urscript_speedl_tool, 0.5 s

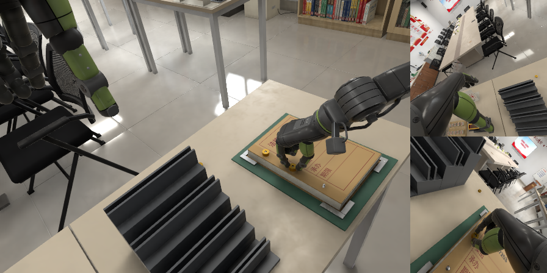R 123 519 448, 0 100 1, -89 0 46, 4, tips 16 33 124, 16 59 126, 6 45 70, -10 41 62, -21 40 56. L -151 117 218, 0 100 0, 84 0 -54, 96, tips 15 12 123, 21 -106 124, 4 -106 125, -13 -107 122, -28 -104 102. Camera 567, -11 66 74, 99 16 0

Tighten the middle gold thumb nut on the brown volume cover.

speedl(in_tool([-0.001, 0.000, 0.000, 0.00, 0.00, 0.00]), a=5) # right
rq_move(231) # right
set_thumb([-0.025, -0.021, 0.006]) # right
set_index([0.014, 0.020, 0.006]) # right
set_middle([0.000, 0.000, 0.000]) # right
set_ring([0.000, 0.000, 0.000]) # right
set_little([0.000, 0.000, 0.000]) # right
speedl(in_tool([0.000, 0.000, 0.000, 0.00, 0.00, 0.00]), a=5) # left
rq_move(0) # left
set_thumb([0.000, 0.000, 0.000]) # left
set_index([0.000, 0.000, 0.000]) # left
set_middle([0.000, 0.000, 0.000]) # left
set_ring([0.000, 0.000, 0.000]) # left
set_little([0.000, 0.000, 0.000]) # left
